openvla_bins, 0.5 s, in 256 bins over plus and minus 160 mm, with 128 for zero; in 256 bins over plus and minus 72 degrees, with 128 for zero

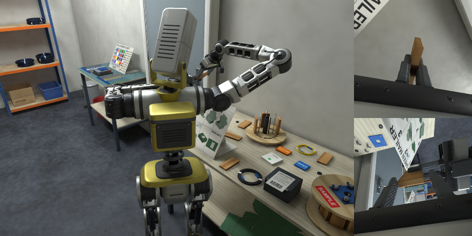R 146 -240 1372, -35 50 79, -79 30 -54, 64. L 122 -223 1419, 79 -29 54, -40 -91 9, 11. Base. Camera 1620, -2 -89 -46

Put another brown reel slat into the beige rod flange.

124 119 130 126 129 127 148 128 128 128 108 136 114 0 128 128 128
